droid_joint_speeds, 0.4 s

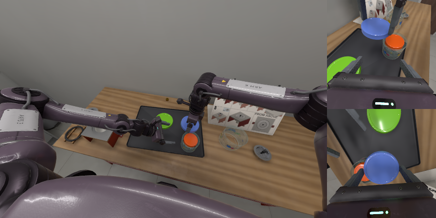R joints 95 21 -106 91 -74 2 -100, 499 -57 146, 6 2 -100, 98 -17 5, 105. L joints 81 57 -126 118 0 -6 -117, 427 47 105, 34 -73 -60, -92 -40 -3, 110. Torso joints 828. Base. Camera 131 20 684, 62 14 -77, 22 -97 0

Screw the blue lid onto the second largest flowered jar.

[0.23, 0.15, -0.32, 0.67, 0.23, 0.04, 0.46, 0.13, -0.66, -0.43, 0.02, -0.47, 0.88, 0.40, -0.28, 0.00, 0.003, 0.000, 0.000, 0.000]
